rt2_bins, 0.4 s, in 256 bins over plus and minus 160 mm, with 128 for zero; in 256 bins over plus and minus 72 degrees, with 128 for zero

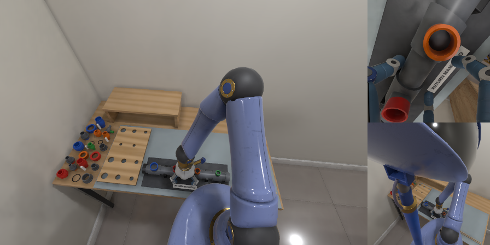R 291 180 47, 0 1 -100, -100 1 0, 82, tips 0 -50 147, 42 24 146, -42 24 146. Base. Camera 15 159 842, 61 6 -79, 10 -100 0

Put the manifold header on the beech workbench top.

0 128 128 117 128 128 128 109 128 128 128 128 128 128 128 128 128 128 128 128
